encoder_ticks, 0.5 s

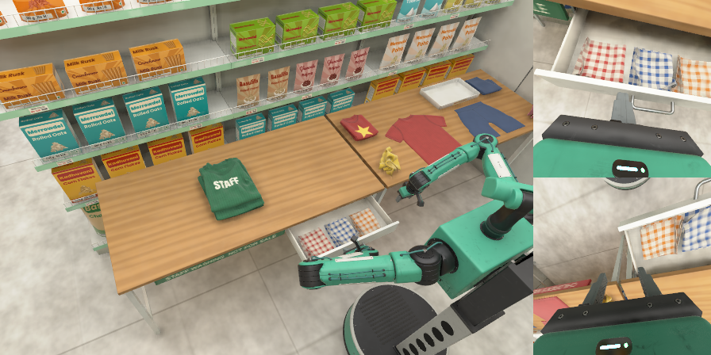R joints 91 32 -104 125 72 -87 102, 459 -109 951, 18 -13 -97, 13 99 -11, 58. L joints 65 64 -124 139 -7 -73 -74, 380 270 818, 64 0 -77, 0 -100 0, 0. Torso joints 673. Base. Camera -140 1034 2359, 56 -30 -77, -43 -90 4
3080,2412,864,3467,2871,1060,3205,58,2787,2774,633,3630,1969,1217,1209,0,673,0,0,2048

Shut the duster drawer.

3101,2453,857,3506,2852,1033,3225,59,2596,2724,642,3483,1630,1166,1358,0,671,0,0,2048
